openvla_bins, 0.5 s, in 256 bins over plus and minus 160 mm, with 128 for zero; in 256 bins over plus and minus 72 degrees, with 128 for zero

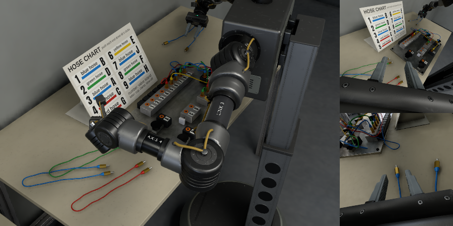R 109 -406 2210, -36 89 -26, -91 -28 30, 40. L -175 18 1329, 1 -21 98, 100 2 0, 40. Base. Camera 1232, 1 -74 -67

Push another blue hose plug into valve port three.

120 153 123 128 128 128 66 128 128 128 128 128 128 94 128 128 128
